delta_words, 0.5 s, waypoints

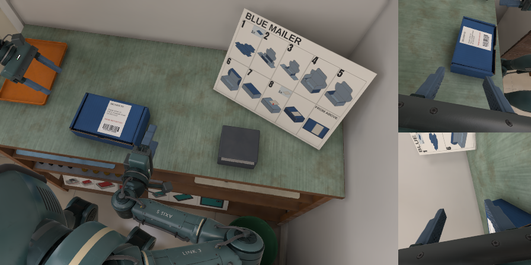R -123 833 349, 24 22 95, -6 97 -22, 70. L -437 815 528, 68 71 -17, -25 0 -97, 70. Base. Camera 984, 1 92 40, 100 -1 0

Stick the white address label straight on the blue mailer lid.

R right 30 up 6 near 2 tipaway 0 open 1 L right 0 B500500500
